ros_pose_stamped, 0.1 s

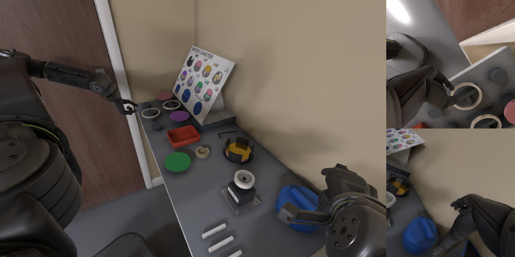R 453 -450 1041, 41 10 -91, 88 20 42, 81, tips 13 -10 103, 18 89 104, 3 90 105, -11 90 102, -24 88 86. L 449 344 926, 90 -14 -42, 42 -6 91, 6, tips 13 -26 104, 13 -53 105, 6 -36 62, -8 -33 55, -18 -33 50. Base. Camera 131 -421 1352, 56 59 -58, 72 -69 -1
right_pose: {position: {x: 0.4531, y: -0.4504, z: 1.0410}, orientation: {x: 0.609, y: 0.763, z: 0.169, w: 0.133}}
right_gripper: {position: 0.0806}
right_thumb: {thumb_x: 0.0126, thumb_y: -0.0104, thumb_z: 0.1033}
right_index: {index_x: 0.0177, index_y: 0.0890, index_z: 0.1043}
right_middle: {middle_x: 0.0033, middle_y: 0.0895, middle_z: 0.1053}
right_ring: {ring_x: -0.0105, ring_y: 0.0900, ring_z: 0.1022}
right_little: {little_x: -0.0236, little_y: 0.0879, little_z: 0.0857}
left_pose: {position: {x: 0.4491, y: 0.3442, z: 0.9261}, orientation: {x: 0.639, y: 0.549, z: 0.349, w: 0.410}}
left_gripper: {position: 0.0056}
left_thumb: {thumb_x: 0.0125, thumb_y: -0.0263, thumb_z: 0.1041}
left_index: {index_x: 0.0128, index_y: -0.0526, index_z: 0.1053}
left_middle: {middle_x: 0.0055, middle_y: -0.0364, middle_z: 0.0624}
left_ring: {ring_x: -0.0079, ring_y: -0.0334, ring_z: 0.0550}
left_little: {little_x: -0.0176, little_y: -0.0327, little_z: 0.0499}
base: {forward: 0.0000, left: 0.0000, turn_left: 0.000}

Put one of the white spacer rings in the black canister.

right_pose: {position: {x: 0.4532, y: -0.4506, z: 1.0408}, orientation: {x: 0.609, y: 0.763, z: 0.169, w: 0.134}}
right_thumb: {thumb_x: 0.0125, thumb_y: -0.0103, thumb_z: 0.1033}
right_index: {index_x: 0.0178, index_y: 0.0890, index_z: 0.1043}
right_ring: {ring_x: -0.0106, ring_y: 0.0899, ring_z: 0.1022}
right_little: {little_x: -0.0236, little_y: 0.0878, little_z: 0.0858}
left_pose: {position: {x: 0.4487, y: 0.3453, z: 0.9166}, orientation: {x: 0.639, y: 0.550, z: 0.350, w: 0.408}}
left_thumb: {thumb_x: 0.0126, thumb_y: -0.0261, thumb_z: 0.1041}
left_index: {index_x: 0.0125, index_y: -0.0526, index_z: 0.1052}
left_middle: {middle_x: 0.0055, middle_y: -0.0364, middle_z: 0.0625}
left_ring: {ring_x: -0.0079, ring_y: -0.0334, ring_z: 0.0545}
left_little: {little_x: -0.0174, little_y: -0.0327, little_z: 0.0501}
